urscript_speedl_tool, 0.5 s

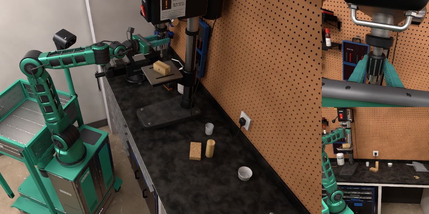R 14 766 1371, 84 8 54, 54 0 -84, 42. Camera 1329, -1 68 74, 100 1 0

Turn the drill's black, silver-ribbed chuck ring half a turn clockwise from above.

speedl(in_tool([0.000, 0.016, -0.002, -0.69, 0.01, 0.07]), a=5)
rq_move(192)
